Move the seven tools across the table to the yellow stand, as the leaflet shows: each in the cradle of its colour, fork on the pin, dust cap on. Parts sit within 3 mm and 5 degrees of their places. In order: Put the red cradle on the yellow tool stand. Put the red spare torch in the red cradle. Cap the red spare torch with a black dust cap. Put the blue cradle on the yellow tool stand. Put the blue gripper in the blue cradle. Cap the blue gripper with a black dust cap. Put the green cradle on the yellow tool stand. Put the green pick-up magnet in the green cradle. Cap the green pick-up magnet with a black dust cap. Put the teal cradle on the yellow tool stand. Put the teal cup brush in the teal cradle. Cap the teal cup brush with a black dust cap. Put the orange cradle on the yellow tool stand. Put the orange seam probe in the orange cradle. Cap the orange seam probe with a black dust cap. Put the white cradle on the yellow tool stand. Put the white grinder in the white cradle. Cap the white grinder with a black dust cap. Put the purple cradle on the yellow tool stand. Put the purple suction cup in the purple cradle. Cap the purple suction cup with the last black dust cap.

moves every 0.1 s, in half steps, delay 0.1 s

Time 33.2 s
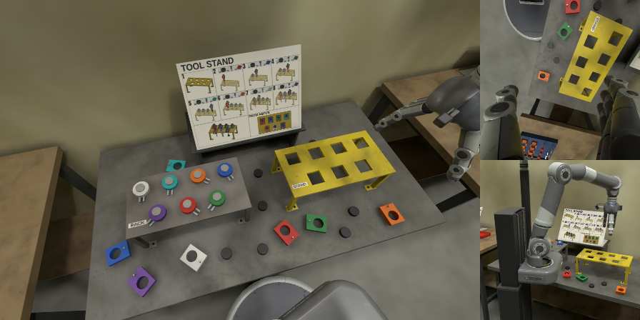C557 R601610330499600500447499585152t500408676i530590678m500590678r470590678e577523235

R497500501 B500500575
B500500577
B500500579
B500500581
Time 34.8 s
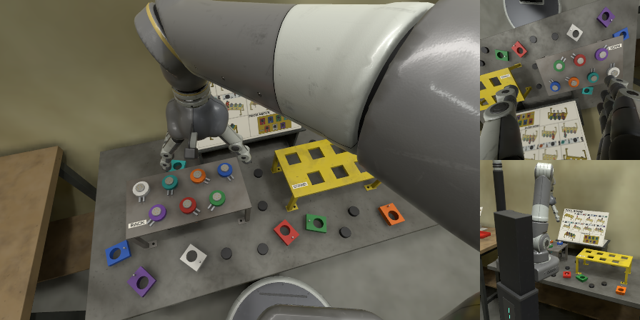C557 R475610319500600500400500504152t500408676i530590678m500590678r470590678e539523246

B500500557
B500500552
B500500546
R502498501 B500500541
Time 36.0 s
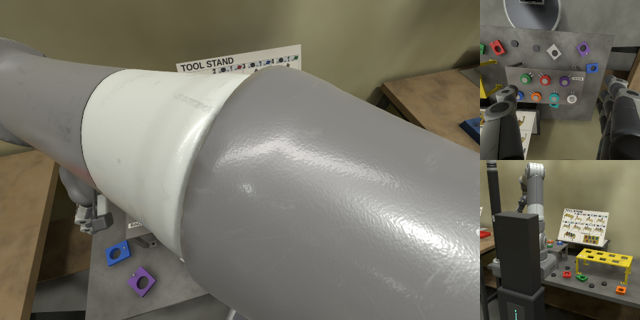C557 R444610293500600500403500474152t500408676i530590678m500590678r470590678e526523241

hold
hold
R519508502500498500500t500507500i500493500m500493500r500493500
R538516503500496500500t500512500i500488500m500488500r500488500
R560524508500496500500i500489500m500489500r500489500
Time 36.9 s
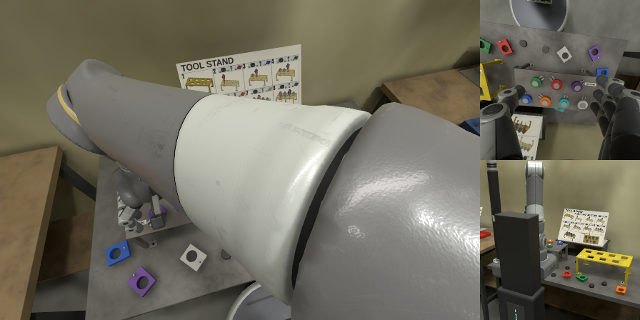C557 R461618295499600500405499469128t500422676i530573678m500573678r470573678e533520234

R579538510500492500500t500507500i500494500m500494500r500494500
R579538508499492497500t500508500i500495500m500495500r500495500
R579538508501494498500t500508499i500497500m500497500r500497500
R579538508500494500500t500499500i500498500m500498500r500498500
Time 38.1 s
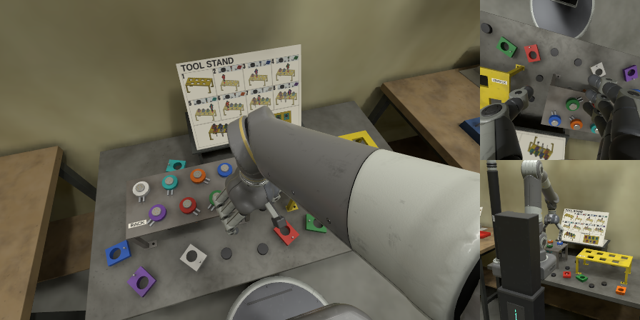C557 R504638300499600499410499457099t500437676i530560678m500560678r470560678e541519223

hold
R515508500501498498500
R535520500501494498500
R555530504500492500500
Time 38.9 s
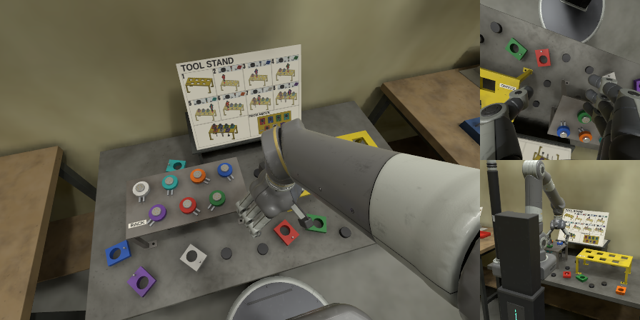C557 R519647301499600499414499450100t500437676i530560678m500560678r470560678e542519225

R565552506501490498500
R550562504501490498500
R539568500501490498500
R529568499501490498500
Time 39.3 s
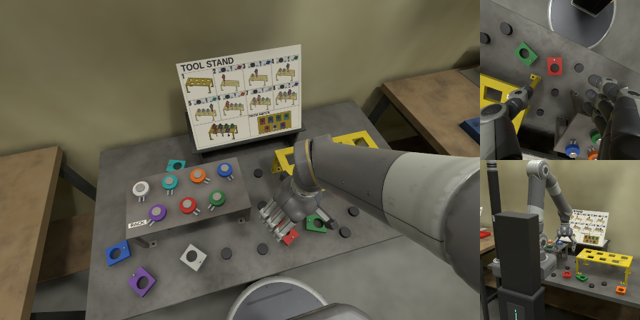C557 R533659302500600499418499442100t500437676i530560678m500560678r470560678e542520233

R520562500501492498500
R513546501503494499500
R509530499502496501500
R505516498
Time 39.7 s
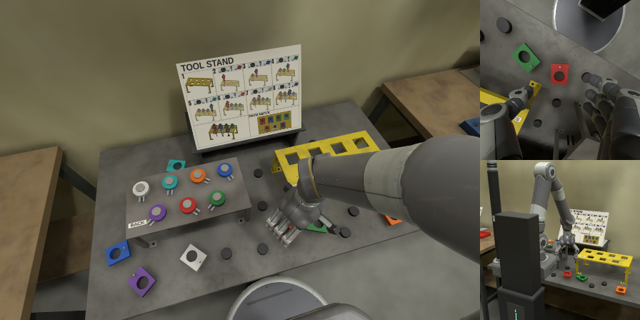C557 R538672302501600499422500437100t500437676i530560678m500560678r470560678e543522245

hold
hold
hold
hold
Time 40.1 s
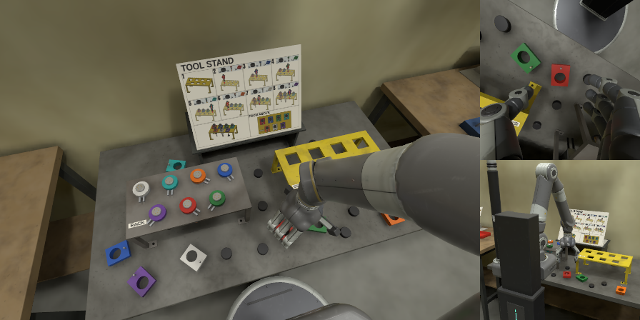C557 R539674302500600499423500437100t500437676i530560678m500560678r470560678e543523247

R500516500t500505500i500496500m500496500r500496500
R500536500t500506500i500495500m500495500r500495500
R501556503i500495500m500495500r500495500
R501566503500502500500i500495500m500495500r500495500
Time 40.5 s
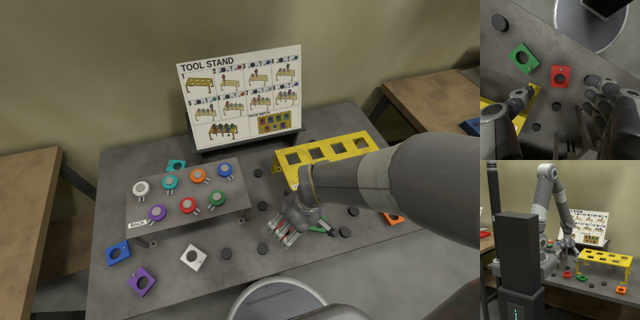C557 R539678302500600499423500436094t500440676i530558678m500558678r470558678e543524251

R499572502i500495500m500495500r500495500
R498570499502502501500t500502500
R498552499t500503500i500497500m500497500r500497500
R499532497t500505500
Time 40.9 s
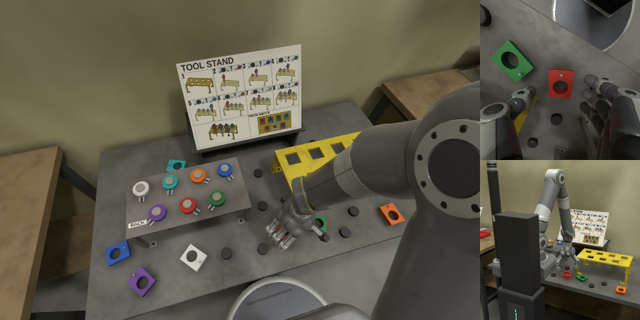C557 R539694302500600499422499438086t500443676i530552678m500552678r470552678e542532268

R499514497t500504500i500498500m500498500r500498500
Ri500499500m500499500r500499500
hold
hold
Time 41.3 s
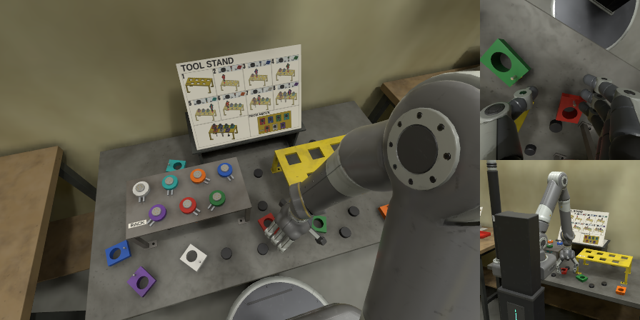C557 R539698302500600500422500438081t500447676i530550678m500550678r470550678e541535273

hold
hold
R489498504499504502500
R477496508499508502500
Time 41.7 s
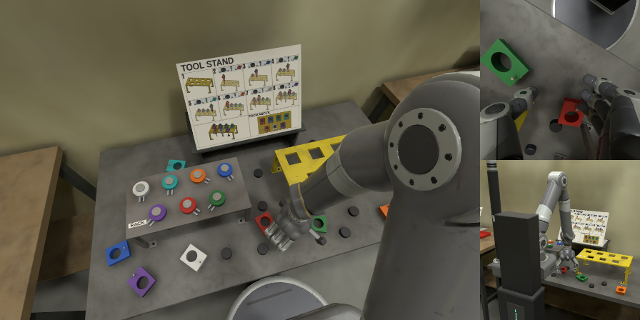C557 R539698302500600500422500438080t500447676i530550678m500550678r470550678e541535272

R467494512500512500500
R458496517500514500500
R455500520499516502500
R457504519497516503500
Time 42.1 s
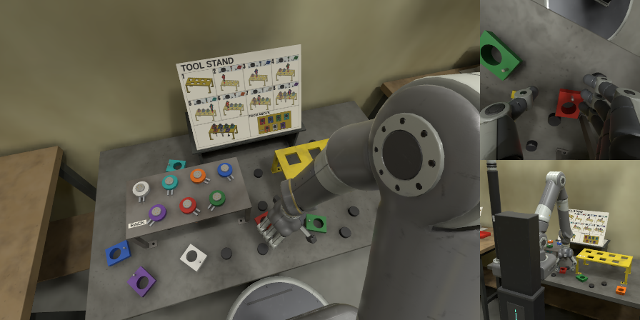C557 R532697305499600500417499445080t500447676i530550678m500550678r470550678e537535272

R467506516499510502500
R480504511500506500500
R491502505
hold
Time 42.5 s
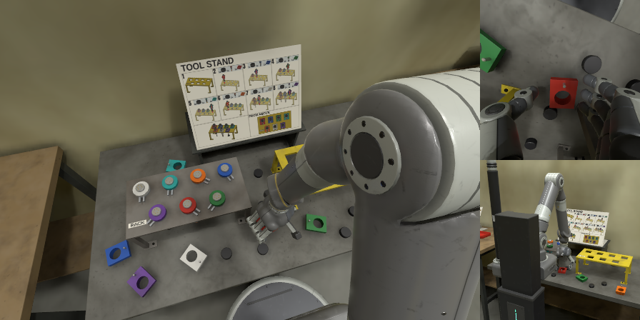C557 R524698308499600498412498452080t500447676i530550678m500550678r470550678e533537274

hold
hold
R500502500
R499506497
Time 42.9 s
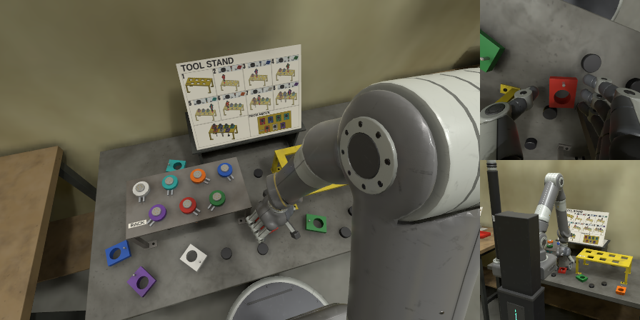C557 R524699308498600498412498452080t500447676i530550678m500550678r470550678e533537275

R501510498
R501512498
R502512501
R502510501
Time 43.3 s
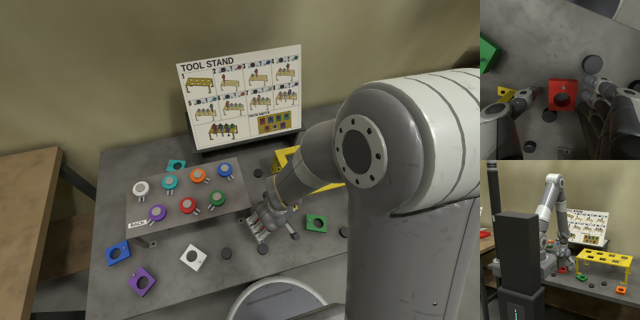C557 R524701308498600498412498452080t500447676i530550678m500550678r470550678e532538276

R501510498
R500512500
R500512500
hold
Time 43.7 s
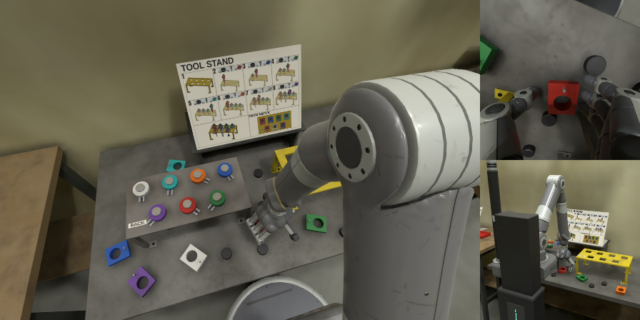C557 R524704308498600498412498452080t500447676i530550678m500550678r470550678e532540279

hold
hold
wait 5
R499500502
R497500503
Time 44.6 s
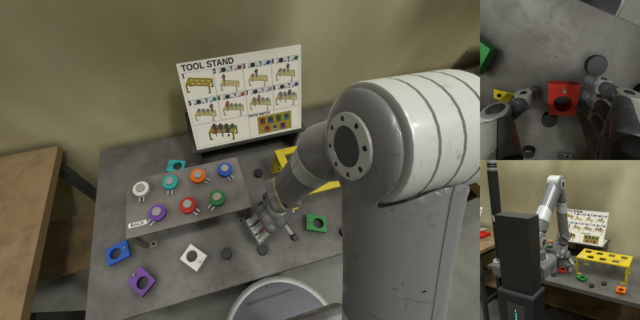C557 R524704308498600498412498452080t500447676i530550678m500550678r470550678e532540279

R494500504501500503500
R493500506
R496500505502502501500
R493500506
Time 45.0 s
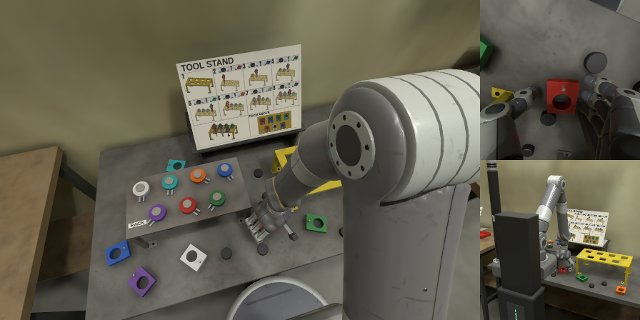C557 R523704309497600499412497452080t500447676i530550678m500550678r470550678e532541280

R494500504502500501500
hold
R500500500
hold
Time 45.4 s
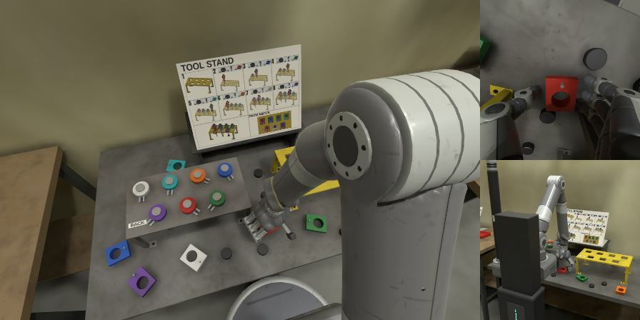C557 R522704310497600500412497453080t500447676i530550678m500550678r470550678e532541280

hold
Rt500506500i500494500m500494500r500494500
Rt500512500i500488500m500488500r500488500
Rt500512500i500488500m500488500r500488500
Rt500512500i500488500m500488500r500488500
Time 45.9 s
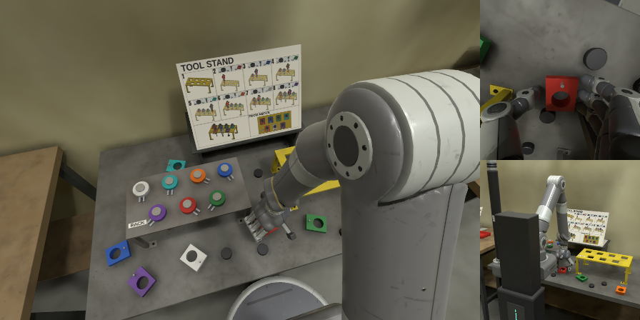C557 R522704310497600500412497453067t500453676i530543678m500543678r470543678e532541280

Rt500502500i500499500m500499500r500499500
Rt500507498i500496499m500496499r500496499
Rt500513497i500494499m500494499r500494499
Rt500516496i500492498m500492498r500492498
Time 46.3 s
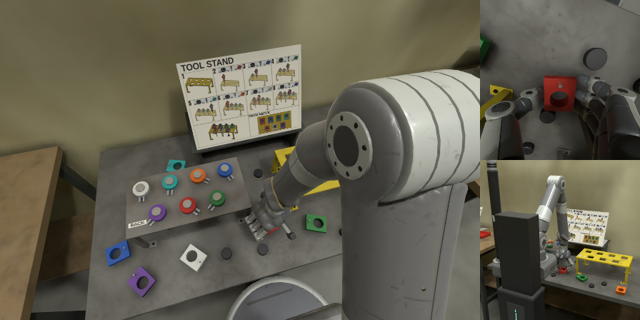C557 R522704310497600500412497453056t500459676i530538678m500538678r470538678e532541280

hold
Rt500515497i500491499m500491499r500491499
hold
hold
hold
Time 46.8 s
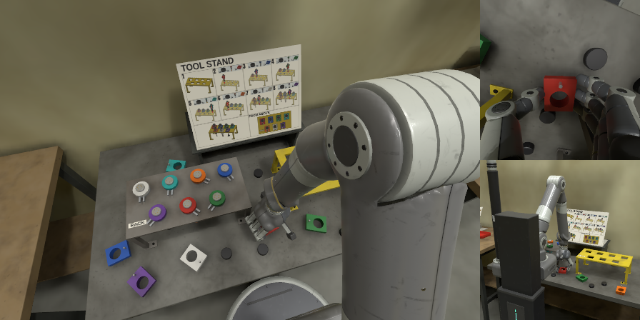C557 R522704310497600500412497453053t500461675i530537678m500537678r470537678e532541280

R503480499
R505456498
R509432495
R511418494
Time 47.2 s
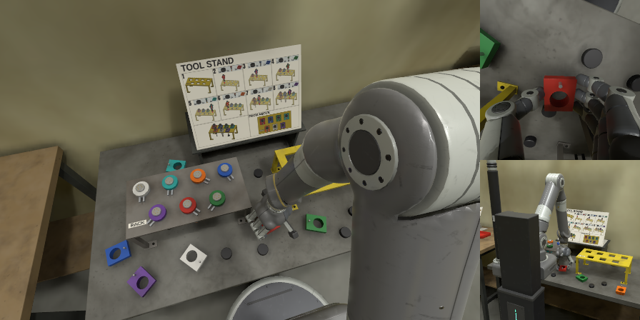C557 R523697309497600500412497453053t500460675i530537678m500537678r470537678e533537275

R512412498
R512410503
R512410507498502499500
R514412513498506499500
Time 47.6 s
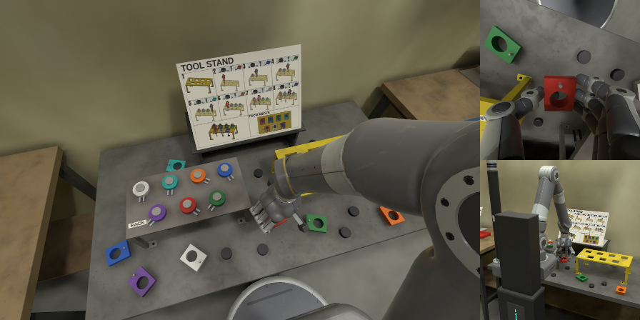C557 R525678309497600501412497453053t500460675i530536678m500537678r470537678e538527257

R516416522499510502500
R522424535499510502500
R528442556498510499500
R532464573498510499500
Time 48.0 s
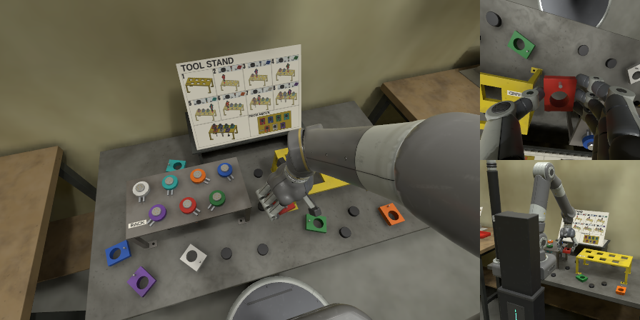C557 R530660315496600501409497459053t500460675i530536678m500537678r470537678e541522244

R536484579499512502500e498514549
R538496579499512502500
R535500580500510500500
R535502580500510500500
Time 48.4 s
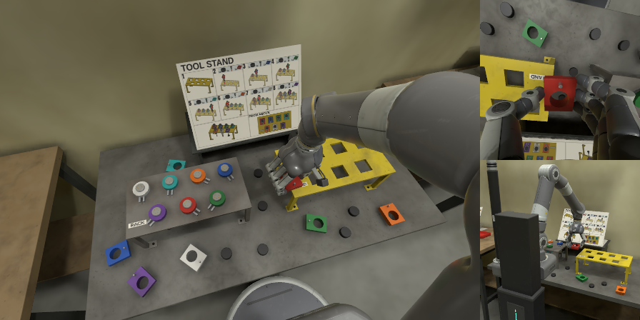C557 R537656333495600500406495467053t500460675i530536678m500537678r470537678e541525254

R535510580502510501500
R532518577502510501500
R525526569
R519532558503504499500
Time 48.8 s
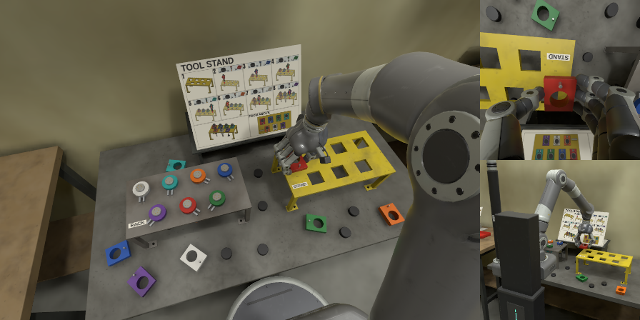C557 R545659351495600500404495474053t500460675i530536678m500536678r470537678e543532268

R513530540
R508522523
R502510510
hold
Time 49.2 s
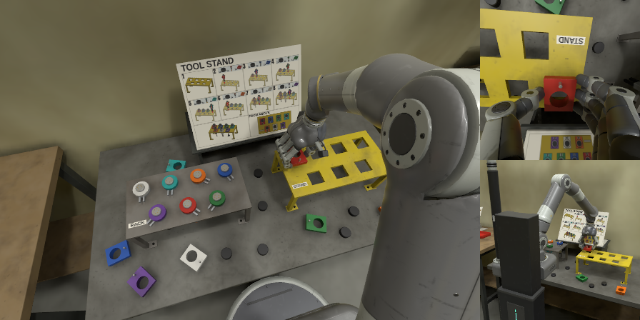C557 R547665358495600500403495475053t500460675i530536678m500536678r470537678e544538278

R500498500
hold
hold
R500502500
R499506502
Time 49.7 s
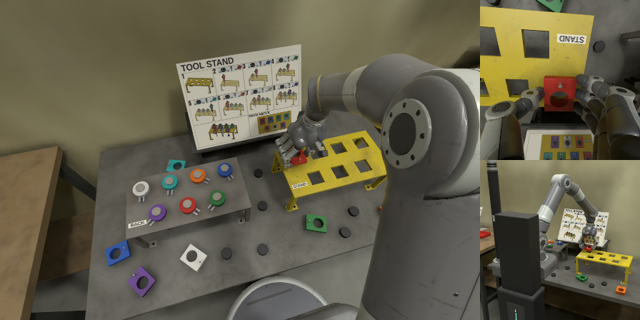C557 R547665359495600501403495475053t500460675i530536678m500536678r470537678e544538278

R499510502497500501500
R500510500
R500510500
R501508498
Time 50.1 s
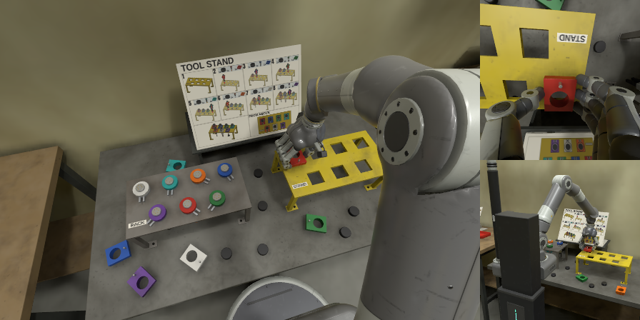C557 R547668359495600500403495475053t500460675i530536678m500536678r470537678e544539280

R501506498
R503506499
R502506501
R500506500
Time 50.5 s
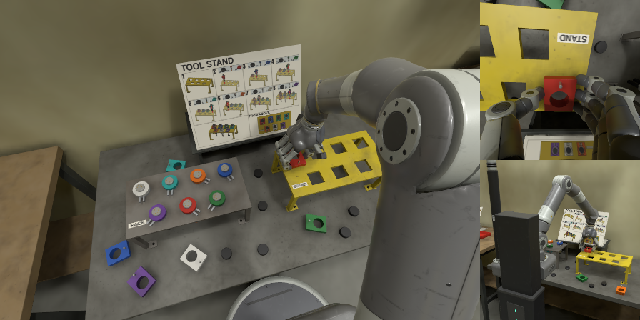C557 R547669359495600500403495475053t500460675i530537678m500537678r470537678e544540280

R500508500
R500500500
hold
hold
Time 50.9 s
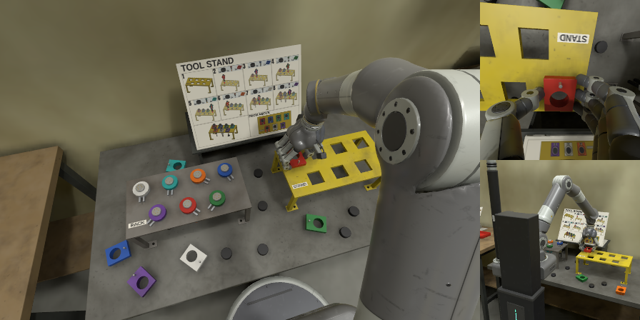C557 R547669359495600500403495475053t500461675i530537678m500537678r470537678e544540280

hold
R500500500
hold
hold
R498502499
hold
R497502501
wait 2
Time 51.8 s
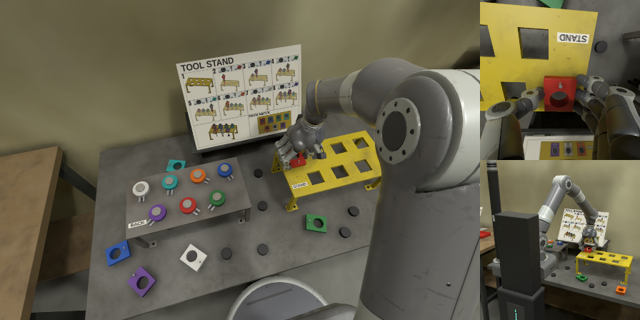C557 R547669359495600500403495475053t500460675i530536678m500537678r470537678e544540280

hold
hold
hold
hold
hold
hold
hold
R500504500
hold
R500502500
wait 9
R499502502
hold
hold
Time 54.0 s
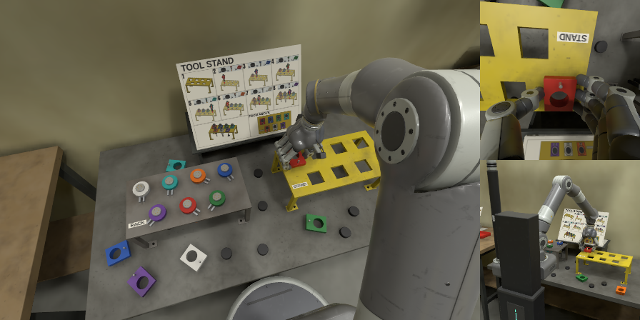C557 R547669359495600500403495475053t500460675i530537678m500537678r470537678e544540281

hold
R500500500
R500502500
R500504500
hold
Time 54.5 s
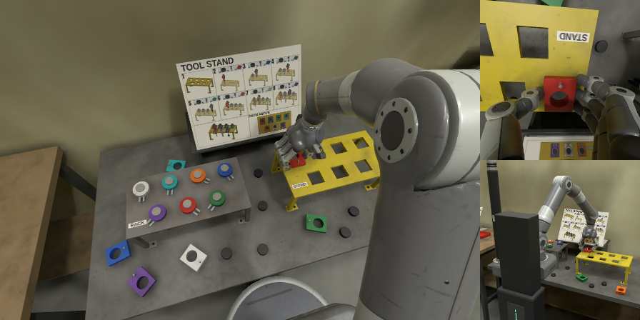C557 R547670359495600500403495475053t500460675i530537678m500536678r470537678e544541281

R500502500
R500502500
R500504500
hold
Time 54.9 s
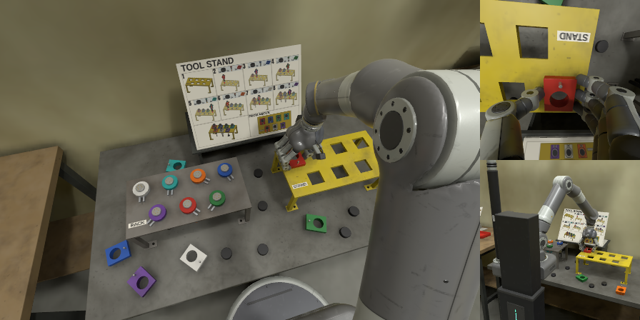C557 R547670359495600500403495475053t500460675i530537678m500537678r470537678e544541281

hold
R500502500
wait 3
Rt500509499i500495499m500495499r500495499
Rt500501500i500499500m500499500r500499500
Rt500499500i500501500m500501500r500501500
Rt500498500i500503500m500503500r500503500
Rt500496500i500504500m500504500r500504500
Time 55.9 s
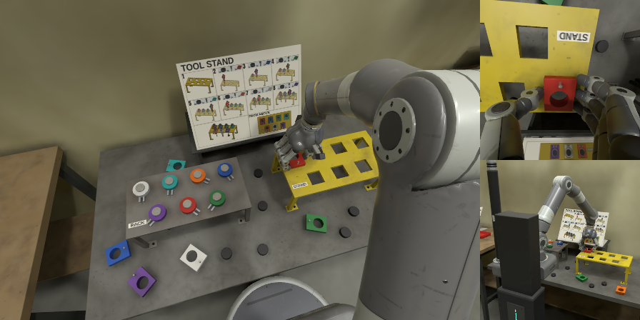C557 R547670359495600500403495475055t500459675i530537678m500537678r470537678e544541281

Rt500493500i500507500m500507500r500507500
Rt500489500i500508500m500508500r500509500
Rt500488501r500507500
Rt500489501
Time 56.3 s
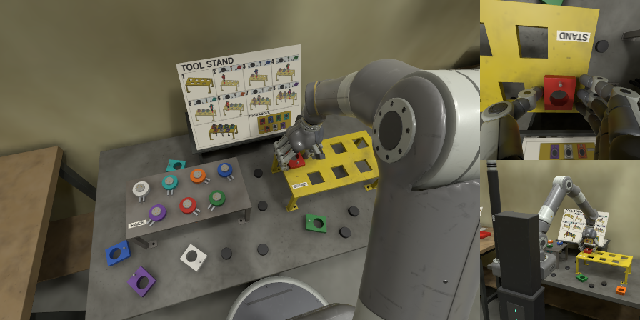C557 R547670359495600500403495475068t500453675i530545678m500545678r470545678e544541281

Rt500491501
Rt500494500
hold
hold
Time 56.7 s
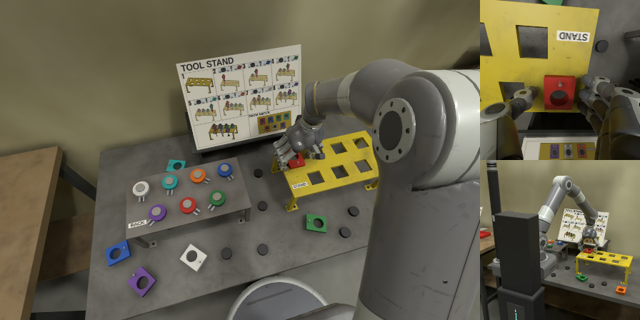C557 R547670359495600500403495475079t500445676i530547678m500547678r470548678e544541281

Rt500499500
Rt500501500
R500494500500500500500
R501480498t500502500
R498462495t500504500
R491444492500498500500t500505500
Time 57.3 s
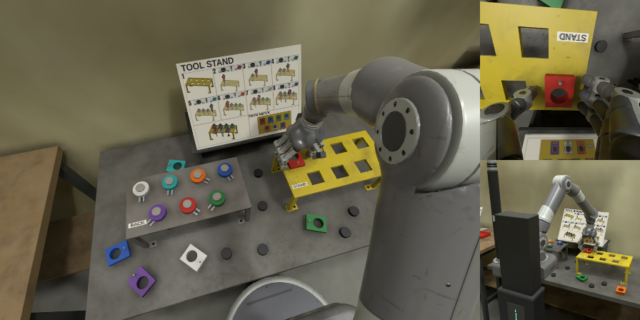C557 R547667359495600500403496475078t500446676i530547678m500547678r470548678e544540280

R480434487499494497500
R466438479499490497500
R457450473500488496500
R456464470498490495500
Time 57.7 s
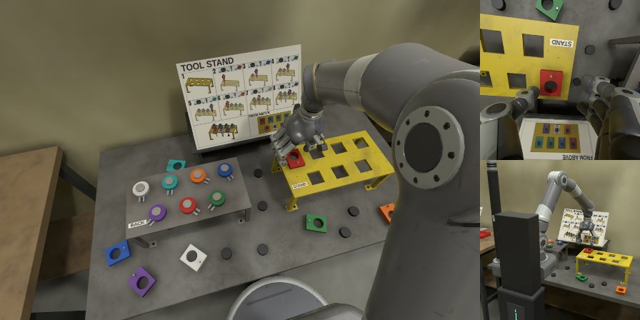C557 R541654355497600500405497470074t500450676i530547678m500547678r470548678e542534272

R460476472497492497500
R469484480499494497500
R481488488499496497500
hold
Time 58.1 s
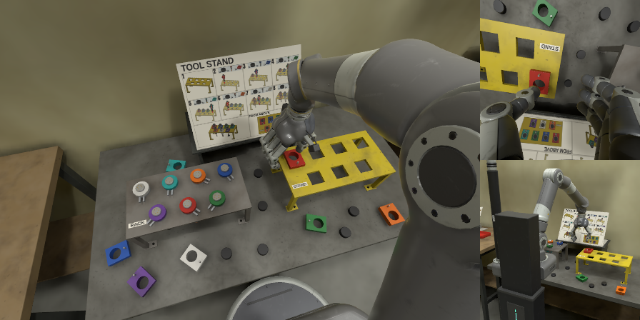C557 R534649350500600500406500465074t500450676i530547678m500547678r470548678e539530265

hold
hold
R500500500
Rt500499500i500502500m500502500r500502500
Rt500490503i500510502m500510502r500518501
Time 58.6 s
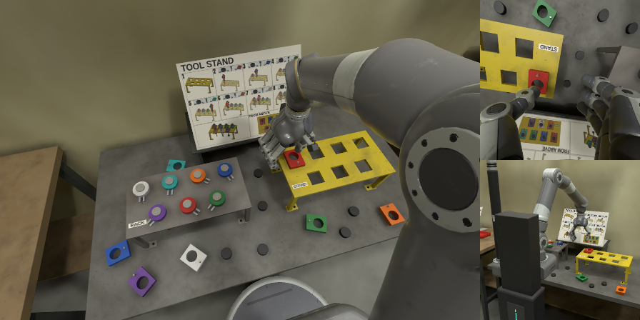C557 R533648350500600499407500464074t500450676i530547678m500547678r470548678e539530264

Rt500475504i500522503m500522503r500536500
Rt500465502i500536501m500536501r500559488
Rt500468499i500534498m500534498r500552484
Rt500481497r500541480
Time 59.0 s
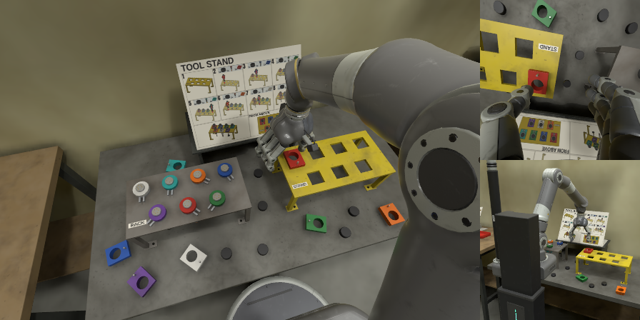C557 R533648350500600499407500464115t500430680i530568682m500568682r470582679e539530264

Rt500489497r500522486
Rt500493497r500511491
Rt500495498
R494500498500498500500t500505499i500494499m500494499
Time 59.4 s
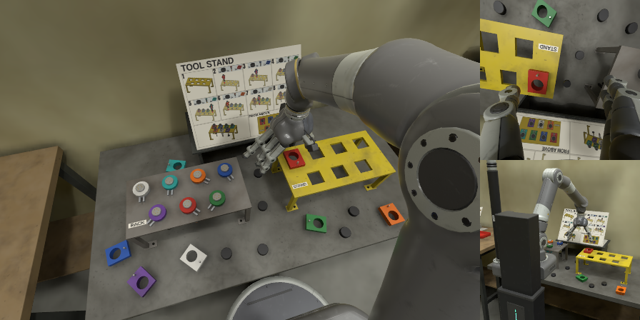C557 R533648350500600499407500464152t500409677i530590679m500590679r470623658e539530264

R479500489500494500500t500511500i500488500m500488500
R457500479500490500500t500511499
R432498471500486500500t500510499i500490499m500490499
R417498466500482500500t500508499i500490499m500490499
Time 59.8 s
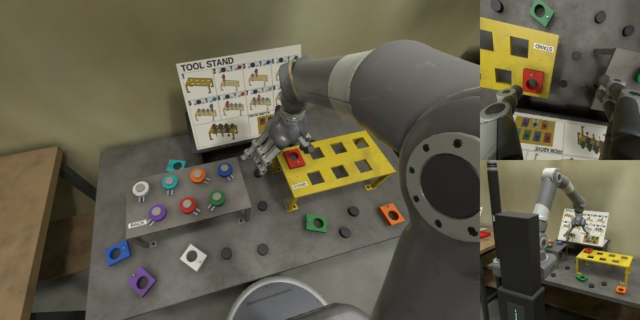C557 R528648347500600499408500460139t500418677i530579679m500579679r470620661e538529263

R416498464500482500500t500507500i500490500m500490500
R417498464499482502500t500507500i500488500m500488500
R418498467499482502500t500507500i500488500m500488500
R417500466500482500500t500507500i500489500m500489500
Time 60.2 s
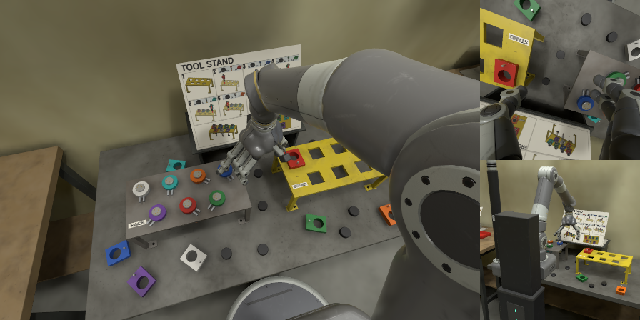C557 R510648339500600499415500448118t500426676i530568678m500568678r470620661e534527259

R418502463500482500500t500508500i500488500m500488500
R419500461500482500500t500508500i500489500m500489500
R419500461499484502500t500509500i500495500m500495500
R416504462499482502500t500510500i500495500m500495500
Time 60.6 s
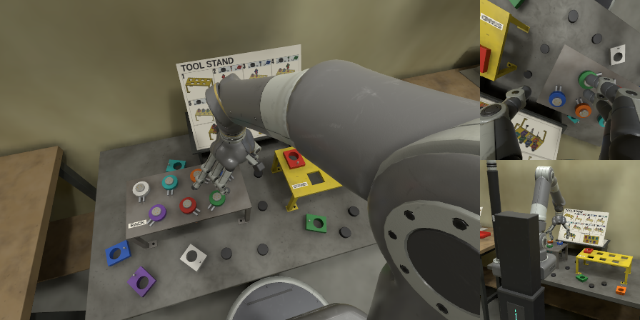C557 R493648332500600500422500438099t500433676i530555678m500555678r470620661e529527256

R418508463500482500500t500510500
R421512461500482500500t500510500
R420516463499482502500t500501500i500497500m500497500r500504496
R425522468499484502500t500500499i500499500m500499500r500505495
